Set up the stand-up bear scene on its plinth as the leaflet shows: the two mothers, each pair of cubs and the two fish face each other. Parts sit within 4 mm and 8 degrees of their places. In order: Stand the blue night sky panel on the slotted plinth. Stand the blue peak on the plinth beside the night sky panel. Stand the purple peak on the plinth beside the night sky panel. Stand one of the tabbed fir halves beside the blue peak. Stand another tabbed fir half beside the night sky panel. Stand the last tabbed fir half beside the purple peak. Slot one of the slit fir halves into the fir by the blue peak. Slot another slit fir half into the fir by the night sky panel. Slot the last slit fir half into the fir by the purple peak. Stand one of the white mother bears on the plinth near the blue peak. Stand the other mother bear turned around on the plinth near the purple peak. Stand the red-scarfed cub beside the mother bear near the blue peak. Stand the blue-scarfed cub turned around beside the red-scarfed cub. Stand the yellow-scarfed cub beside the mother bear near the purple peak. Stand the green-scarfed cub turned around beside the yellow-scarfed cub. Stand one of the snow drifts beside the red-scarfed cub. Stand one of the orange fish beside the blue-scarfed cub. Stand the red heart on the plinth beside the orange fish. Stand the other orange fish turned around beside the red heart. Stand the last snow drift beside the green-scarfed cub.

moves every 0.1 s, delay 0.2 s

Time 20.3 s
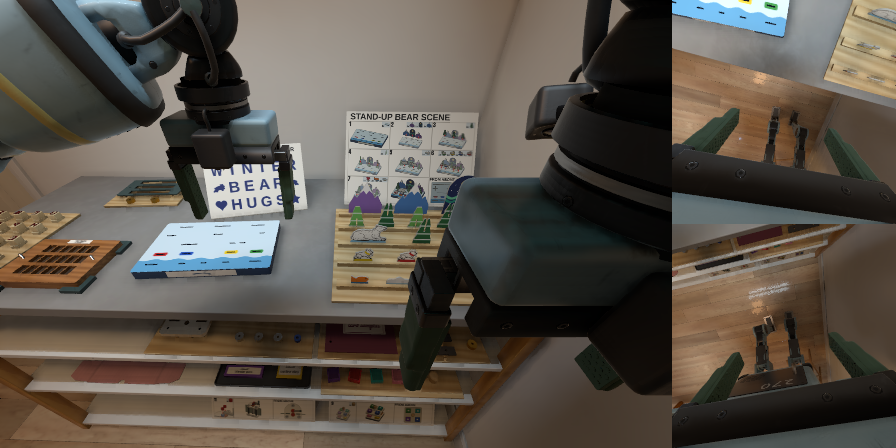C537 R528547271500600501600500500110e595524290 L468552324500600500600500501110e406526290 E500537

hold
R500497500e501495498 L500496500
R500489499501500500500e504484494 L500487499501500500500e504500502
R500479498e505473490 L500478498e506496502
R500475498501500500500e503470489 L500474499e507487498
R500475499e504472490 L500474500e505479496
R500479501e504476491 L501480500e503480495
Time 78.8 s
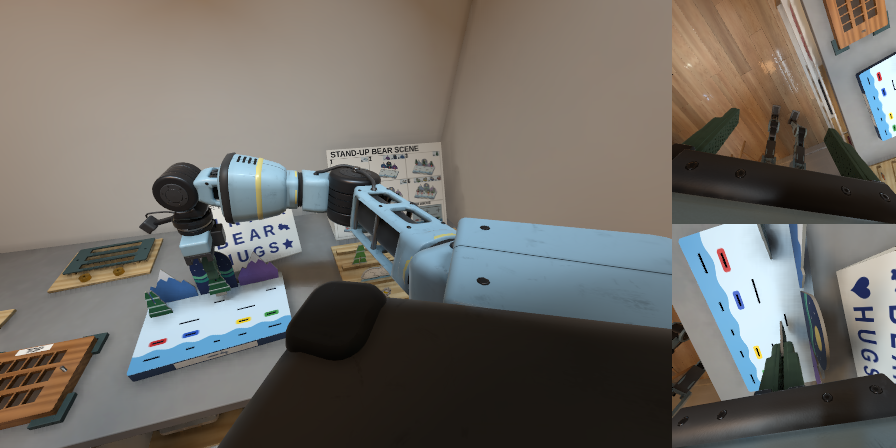C534 R431608354501600500469501595003e507559359 L394555245500600500544500590110e400534177 E437534

Re501497500
hold
hold
hold
hold
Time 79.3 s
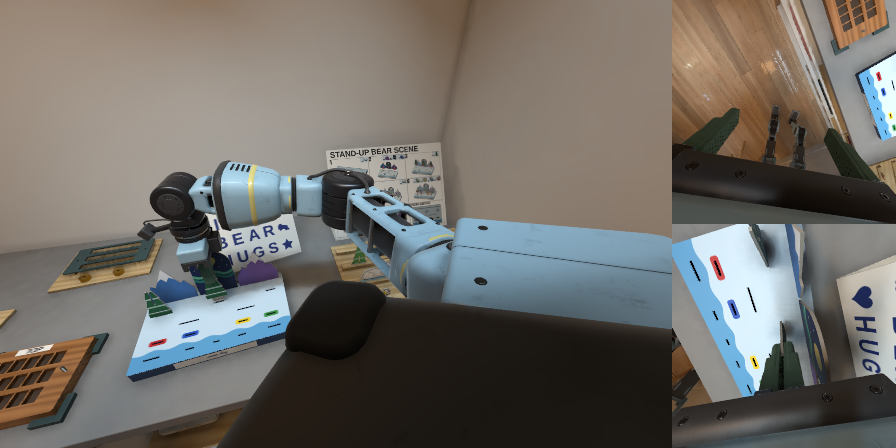C534 R428612354500600500469500595003e505559358 L393556245500600500544500590110e399534177 E437534

R500501500
R500503500500500501500
R500505500
R500506500
R500506500
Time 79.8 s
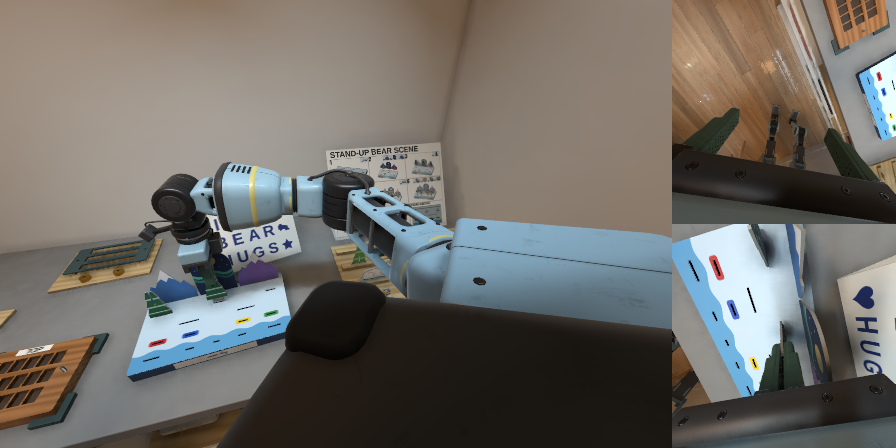C534 R429613354500600500469500595003e506560358 L393556245500600500544500590110e399534177 E437534

R500506500
R500506500
R500506500
R500505500
R500504500
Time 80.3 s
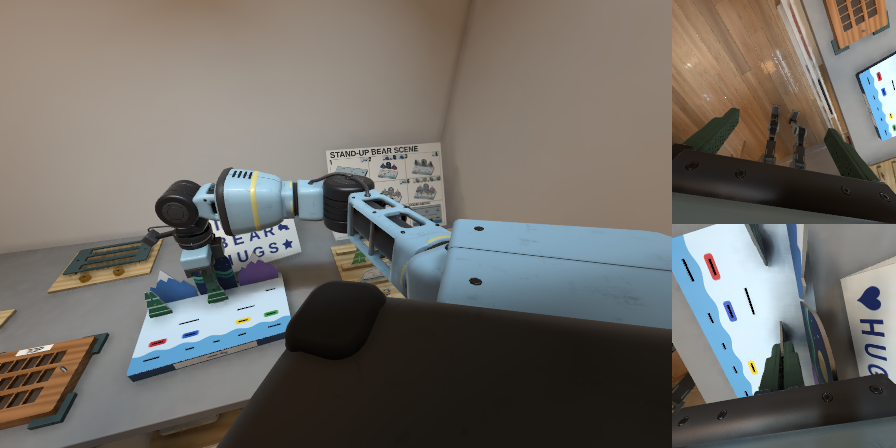C534 R429616354499600500469500595003e506561358 L393556245500600500544500590110e399534177 E437534

hold
hold
R500501501
hold
hold
R500501500
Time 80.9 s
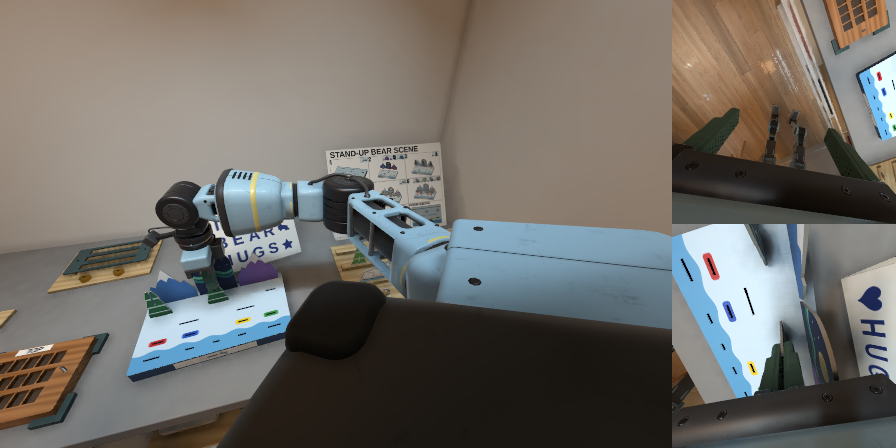C534 R428616354499600500469500595003e506562358 L393556245500600500544500590110e399534177 E437534

R500500500
hold
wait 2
R500500500500500500517
hold
hold
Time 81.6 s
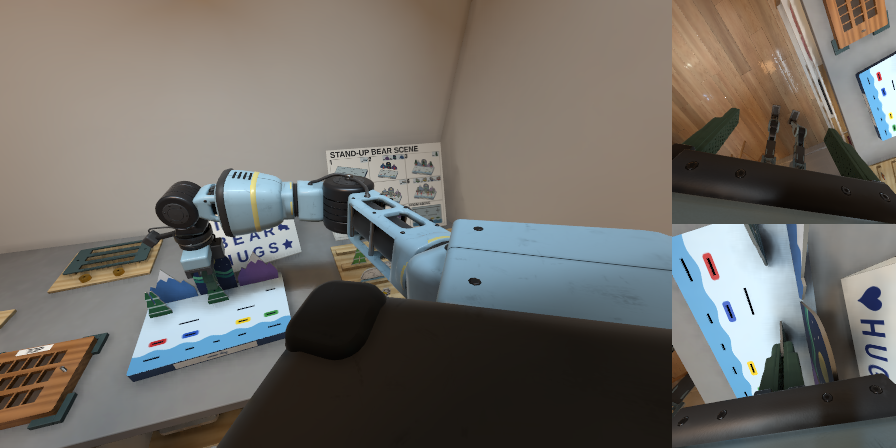C534 R428616354500600500469500595003e506562358 L393556245500600500544500590110e399534177 E437534

hold
hold
R500497500
R500491500
R500480500
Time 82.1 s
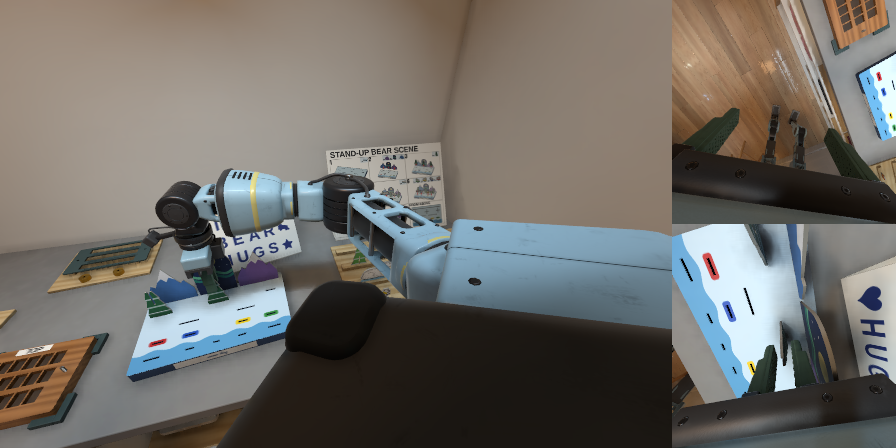C534 R428616354500600500469500595020e506562358 L393556245500600500544500590110e399534177 E437534

R500470500
R510467503
R526470508
R540477513
R547485516
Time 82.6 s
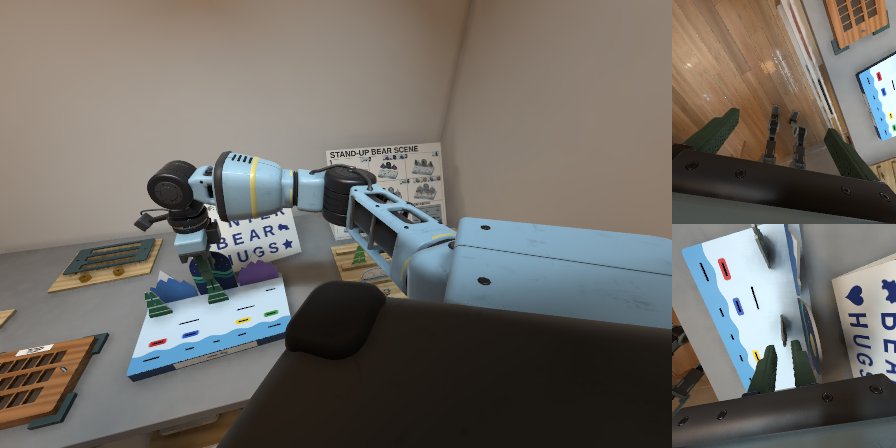C534 R430604355499600500469500595020e507557359 L393556245500600500544500590110e400534177 E437534

R550492517
R551495517499501500500
R552496518
R551497517
R551497517500501499500
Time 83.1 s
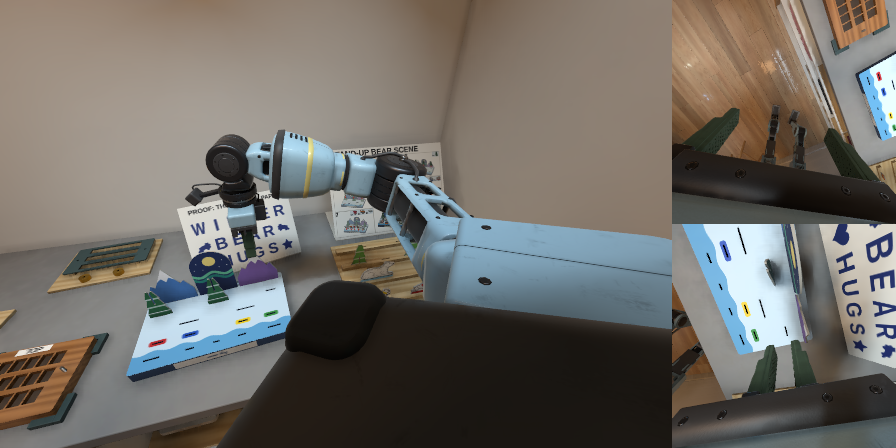C534 R452597362499600500469499595020e532554365 L393556245500600500544500590110e399534177 E437534

R551498517
R551499517
R551499518500501500500
R551500518
R552501517
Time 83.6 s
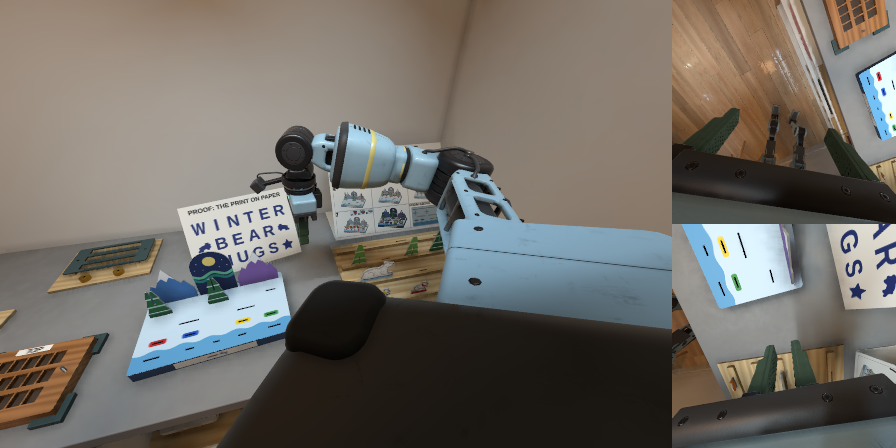C534 R484595373499600500471500596020e559551362 L393556245500600500544500590110e399534177 E437534

R551501517e539494480
R552501518500501500500e535497479
R551502518
R551503517
R551503517500501500500
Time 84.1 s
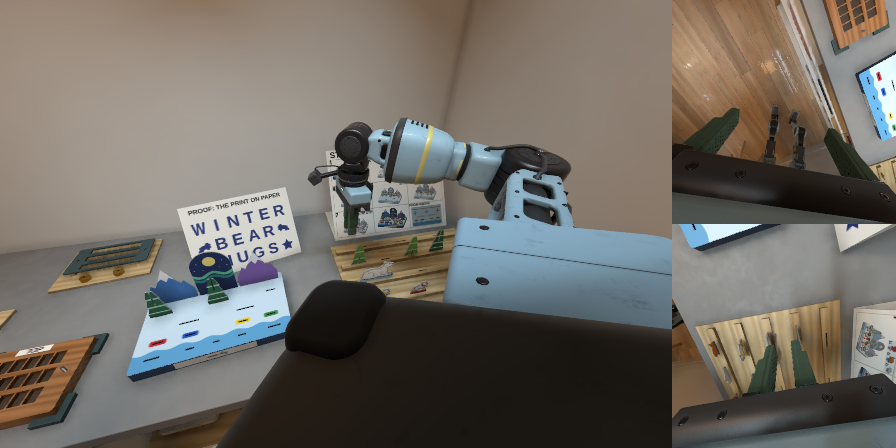C534 R512595383499600500472500596020e582547351 L393556245500600500544500590110e399534177 E437534

R552503518
R551504518
R551505517500501499500
R551506517e513501485
R550507518501501500500
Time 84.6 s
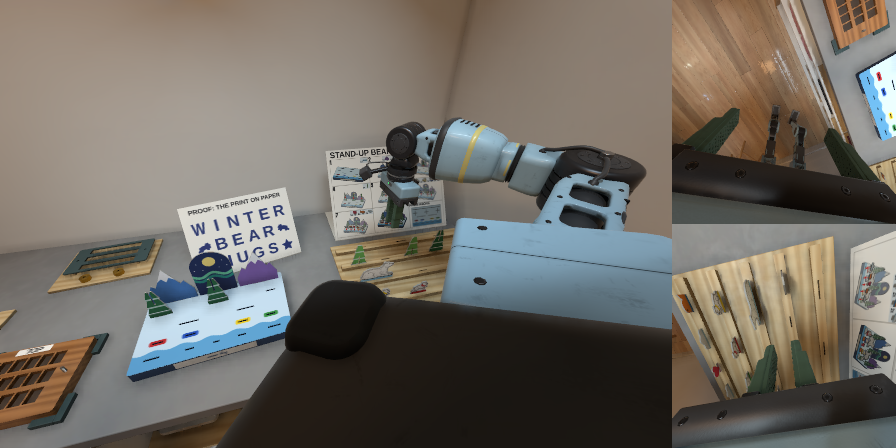C534 R540597393499600499473500596020e596544339 L393556245500600500544500590110e399534177 E437534

R549508518
R546509516
R540511514
R533512511500501499500
R522513508
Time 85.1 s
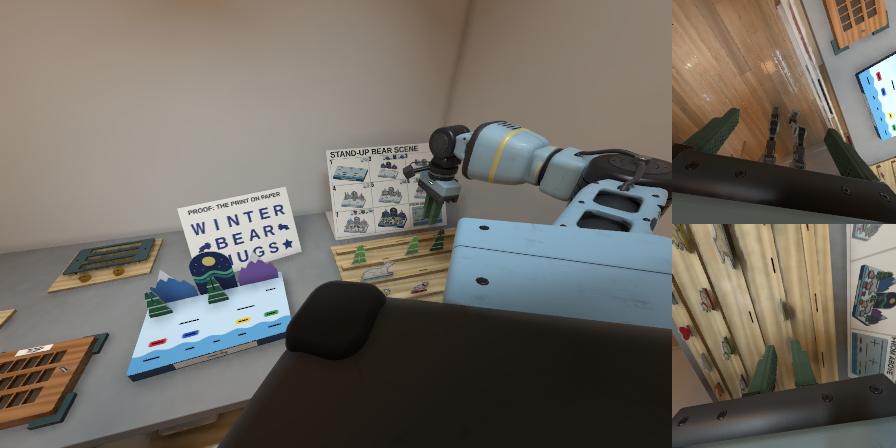C534 R568600402499600500474500597020e602544333 L393555245500600500544500590110e399534177 E437534

R512513504
R505510502501500500500
hold
R500501500
hold
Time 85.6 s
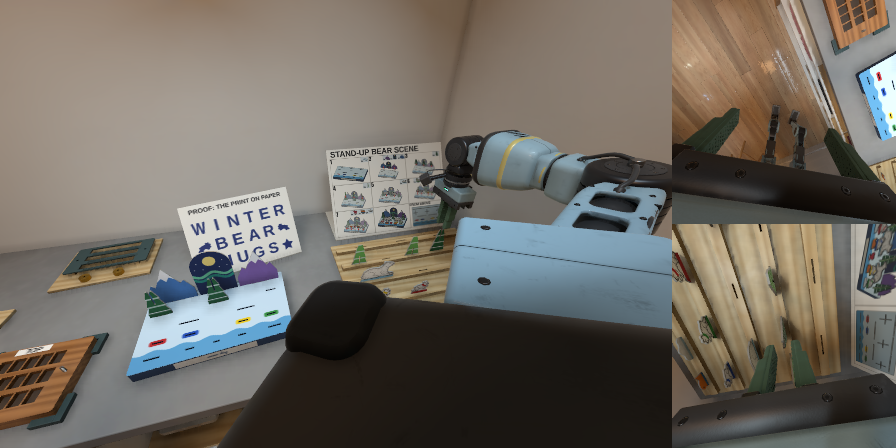C534 R579607406499600500475500597020e602545333 L393556245500600500544500590110e399534177 E437534

hold
R500506499
R500516499500501499500
R500520499
R500518500e499508503
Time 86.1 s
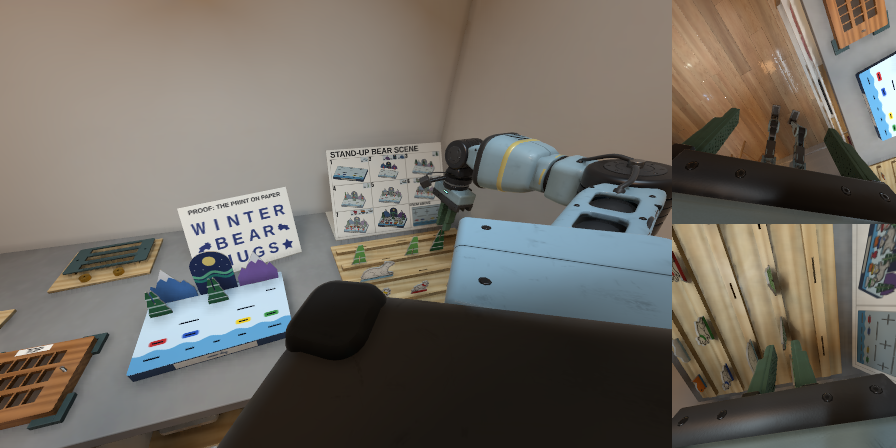C534 R579609406500600500475500597020e602545333 L393556245500600500544500590110e399534177 E437534

R500513500
R500507500
R500503500
hold
hold
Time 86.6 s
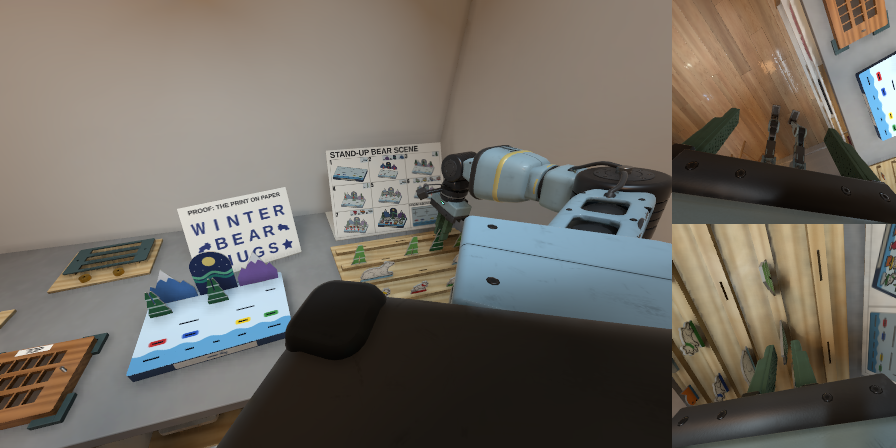C534 R579617406500600500476500597020e602548333 L393556245500600500544500590110e399534177 E437534

R500500500500500500480
hold
hold
hold
R500498500
R500492500
